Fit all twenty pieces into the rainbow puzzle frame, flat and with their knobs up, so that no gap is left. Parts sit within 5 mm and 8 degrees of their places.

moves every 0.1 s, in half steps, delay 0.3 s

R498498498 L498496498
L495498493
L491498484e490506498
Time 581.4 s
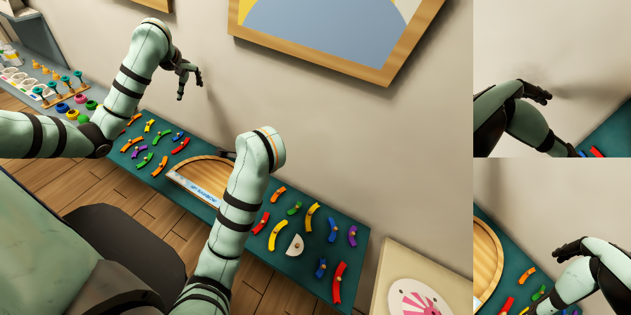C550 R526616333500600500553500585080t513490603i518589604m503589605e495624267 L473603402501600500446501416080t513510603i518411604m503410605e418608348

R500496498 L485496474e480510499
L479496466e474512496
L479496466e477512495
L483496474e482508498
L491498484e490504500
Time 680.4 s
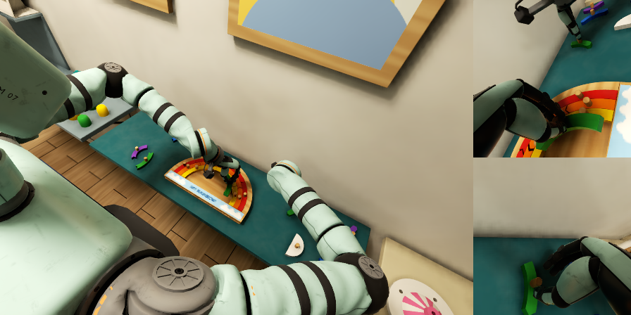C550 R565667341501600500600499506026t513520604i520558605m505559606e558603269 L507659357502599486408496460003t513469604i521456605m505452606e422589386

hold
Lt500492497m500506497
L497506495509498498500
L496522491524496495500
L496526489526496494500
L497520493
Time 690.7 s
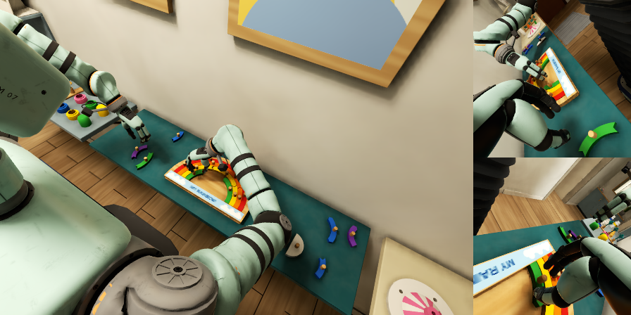C550 R481662368496600499402496521026t512520605i520559606m505558606e530627300 L426645387500600499408501539026t512480604i520442605m505441605e358549382

R596496421498532500500e545498391
R597496424498532500500e539488390
R597500424498532500500e531482392
R597500424498534498500e524476393
R600500422498534498500e516474395
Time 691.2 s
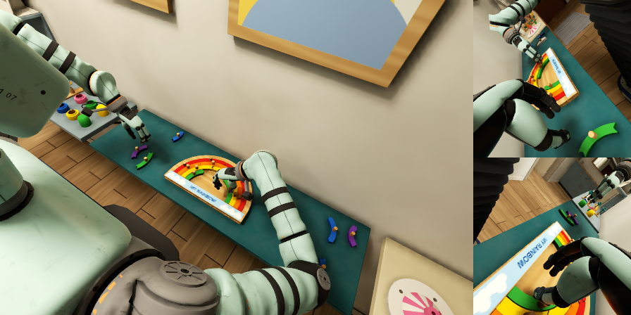C550 R506662349496600500412497548026t512520605i520559606m505558606e545628273 L426645387500600499408501539026t512480604i520442605m505441605e358549382

R600500422498532500500
R595500423498532500500
R595500423498532498500
R597498426498532498500e491466422
R599498426498532498500e487470433
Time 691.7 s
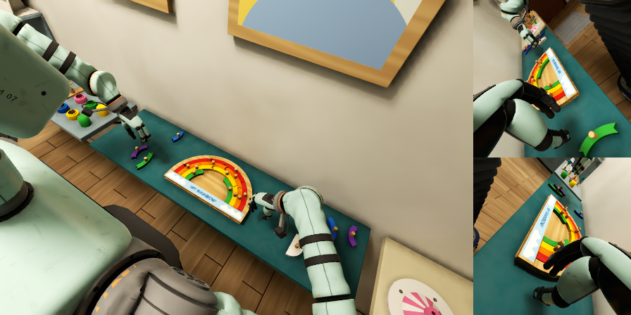C550 R534662327497600500432498573026t512520605i520559606m505558606e551621242 L426645387500600499408501539026t512480604i520442605m505441605e358549382

R597504424498532498500e483472439
R594506423498532498500e481478447
R586512429498530498500
R574516437498528498500
R558518452500522498500
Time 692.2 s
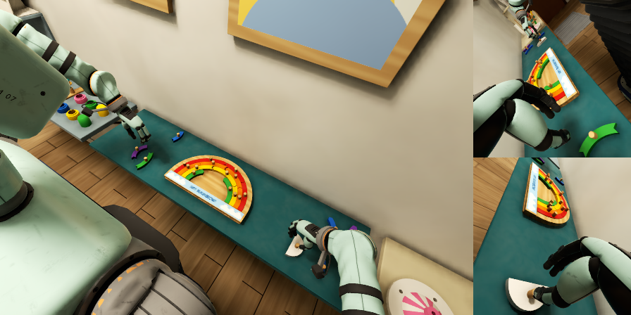C550 R561663306498600501457499590026t512520605i520559606m505558606e548612220 L426645387500600499408501539026t512480604i520442605m505441605e358549382

R541516466500516498500
R520510482
hold
R498498498
hold
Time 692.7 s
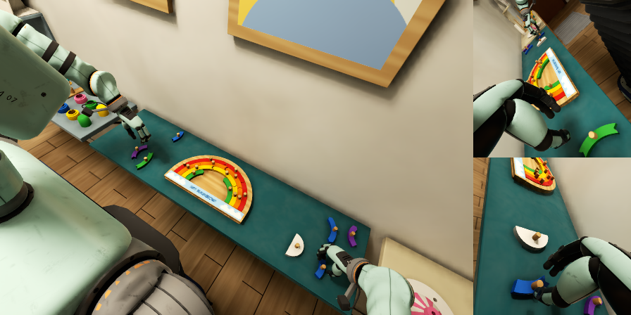C550 R577667293499600501477499597026t512520605i520559606m505558606e544611212 L426645387500600499408501539026t512480604i520442605m505441605e358550382

hold
hold
R498496502
R496496501
hold
R498498500
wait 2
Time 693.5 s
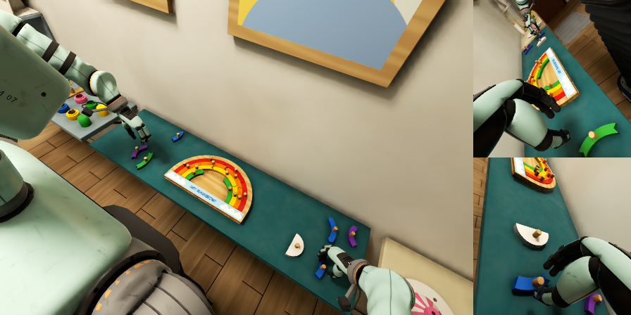C550 R577668293500600501477499597026t512520605i520559606m505558606e544611212 L426645387500600499408501539026t512480604i520442605m505441605e358550382

hold
L507498497501500496500
L522498495502500492500
L537500492503500488500
L552500489504498482500
L565498484505498479500
L576496480506496475500
